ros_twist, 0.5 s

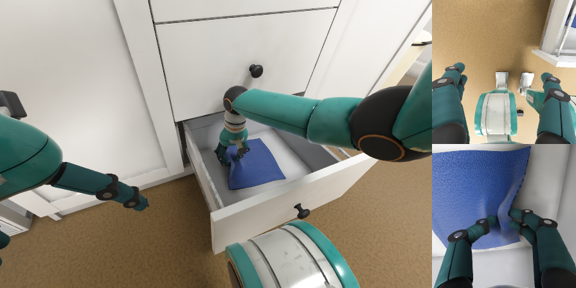R 512 -228 143, 0 0 -100, 10 100 0, 22, tips 0 -22 145, 12 18 146, -12 16 146. L 298 95 415, 0 0 -100, -1 -100 0, 126, tips 0 75 145, 12 -74 147, -12 -74 147. Camera 164 -30 626, 65 -26 -72, -37 -93 0

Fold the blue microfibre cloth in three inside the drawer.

right_twist: {linear: {x: 0.000, y: 0.000, z: 0.001}, angular: {x: 0.00, y: 0.00, z: 0.00}}
right_gripper: {position: 0.019}
right_thumb: {thumb_x: 0.000, thumb_y: -0.008, thumb_z: 0.005}
right_index: {index_x: 0.000, index_y: 0.008, index_z: 0.003}
right_middle: {middle_x: 0.000, middle_y: 0.014, middle_z: 0.004}
left_twist: {linear: {x: 0.000, y: 0.000, z: 0.000}, angular: {x: 0.00, y: 0.00, z: 0.00}}
left_gripper: {position: 0.126}
left_thumb: {thumb_x: 0.000, thumb_y: 0.000, thumb_z: 0.000}
left_index: {index_x: 0.000, index_y: 0.000, index_z: 0.000}
left_middle: {middle_x: 0.000, middle_y: 0.000, middle_z: 0.000}
